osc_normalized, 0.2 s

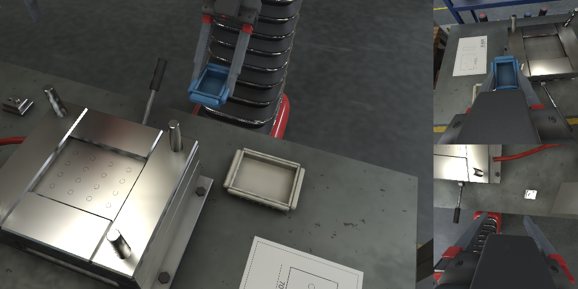R 662 -264 298, 0 0 -100, 0 -100 0, 80. L 694 118 272, 71 -1 -70, 0 -100 1, 44. Camera 1066 252 670, -55 -18 -82, -33 94 1

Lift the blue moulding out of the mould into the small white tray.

[-0.001, 0.002, 0.001, 0.000, 0.000, 0.000, -1.00, -0.038, 0.157, -0.100, 0.000, 0.000, 0.000, 0.05]
